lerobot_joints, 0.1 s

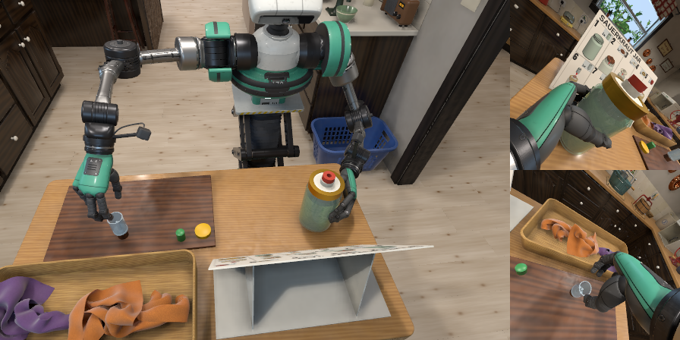R joints 121 75 -107 82 -100 62 -154, 579 -500 148, 0 1 -100, 96 -28 -1, 48, tips 15 16 124, 24 78 125, 6 78 125, -10 40 66, -22 39 60. L joints 23 29 -23 109 46 -29 71, 583 49 90, 28 -94 -20, -96 -28 -1, 93, tips 15 8 124, 21 -100 126, 4 -99 126, -13 -98 123, -28 -94 107. Torso joints 234. Base. Camera 1069 -250 760, -67 14 -73, 15 99 5
{"right_j1.pos": 121.3, "right_j2.pos": 74.6, "right_j3.pos": -107.3, "right_j4.pos": 81.9, "right_j5.pos": -99.6, "right_j6.pos": 62.4, "right_j7.pos": -154.0, "right_grip.pos": 50, "right_thumb_x.pos": 15.0, "right_thumb_y.pos": 15.5, "right_thumb_z.pos": 124.1, "right_index_x.pos": 23.7, "right_index_y.pos": 77.9, "right_index_z.pos": 125.5, "right_middle_x.pos": 5.9, "right_middle_y.pos": 78.1, "right_middle_z.pos": 125.2, "right_ring_x.pos": -9.6, "right_ring_y.pos": 40.1, "right_ring_z.pos": 65.7, "right_little_x.pos": -21.5, "right_little_y.pos": 38.9, "right_little_z.pos": 59.8, "left_j1.pos": 23.3, "left_j2.pos": 28.6, "left_j3.pos": -22.8, "left_j4.pos": 108.5, "left_j5.pos": 46.1, "left_j6.pos": -29.0, "left_j7.pos": 71.1, "left_grip.pos": 97, "left_thumb_x.pos": 14.6, "left_thumb_y.pos": 8.4, "left_thumb_z.pos": 123.9, "left_index_x.pos": 20.6, "left_index_y.pos": -100.0, "left_index_z.pos": 125.6, "left_middle_x.pos": 3.7, "left_middle_y.pos": -98.6, "left_middle_z.pos": 126.1, "left_ring_x.pos": -12.6, "left_ring_y.pos": -97.8, "left_ring_z.pos": 122.7, "left_little_x.pos": -27.9, "left_little_y.pos": -94.1, "left_little_z.pos": 107.4, "t1.pos": 234.5, "forward.pos": 0.0, "left.pos": 0.0, "turn_left.pos": 0.0}

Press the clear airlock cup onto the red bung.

{"right_j1.pos": 118.7, "right_j2.pos": 75.6, "right_j3.pos": -108.0, "right_j4.pos": 81.7, "right_j5.pos": -100.5, "right_j6.pos": 58.9, "right_j7.pos": -153.7, "right_grip.pos": 49, "right_thumb_x.pos": 15.1, "right_thumb_y.pos": 15.2, "right_thumb_z.pos": 124.3, "right_index_x.pos": 23.6, "right_index_y.pos": 77.7, "right_index_z.pos": 125.5, "right_middle_x.pos": 6.0, "right_middle_y.pos": 78.9, "right_middle_z.pos": 125.6, "right_ring_x.pos": -9.6, "right_ring_y.pos": 40.1, "right_ring_z.pos": 65.7, "right_little_x.pos": -21.2, "right_little_y.pos": 39.2, "right_little_z.pos": 59.2, "left_j1.pos": 23.4, "left_j2.pos": 28.6, "left_j3.pos": -22.7, "left_j4.pos": 108.6, "left_j5.pos": 46.1, "left_j6.pos": -29.2, "left_j7.pos": 71.2, "left_grip.pos": 81, "left_thumb_x.pos": 15.4, "left_thumb_y.pos": -18.8, "left_thumb_z.pos": 127.0, "left_index_x.pos": 20.9, "left_index_y.pos": -90.2, "left_index_z.pos": 127.6, "left_middle_x.pos": 3.5, "left_middle_y.pos": -82.5, "left_middle_z.pos": 125.5, "left_ring_x.pos": -12.0, "left_ring_y.pos": -93.8, "left_ring_z.pos": 122.9, "left_little_x.pos": -27.9, "left_little_y.pos": -94.1, "left_little_z.pos": 107.6, "t1.pos": 234.5, "forward.pos": 0.0, "left.pos": 0.2, "turn_left.pos": 0.0}
